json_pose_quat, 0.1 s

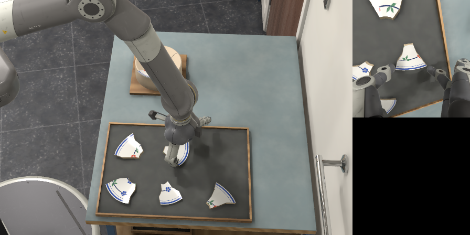R 525 -321 848, 7 5 -100, 87 48 8, 83, tips 0 -54 176, 30 116 164, 0 52 178, -30 124 157. Base. Camera -72 -1169 2359, 34 50 -79, 83 -56 0
{"arm": {"position": [0.525, -0.321, 0.848], "rotation": [0.018, 0.508, 0.860, 0.037], "gripper": 0.083, "thumb": [0.000, -0.054, 0.176], "index": [0.030, 0.116, 0.164], "middle": [0.000, 0.052, 0.178], "ring": [-0.030, 0.124, 0.157]}, "base": [0.000, 0.000, 0.000]}

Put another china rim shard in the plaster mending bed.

{"arm": {"position": [0.524, -0.321, 0.841], "gripper": 0.084, "index": [0.030, 0.121, 0.160], "ring": [-0.030, 0.125, 0.157]}}
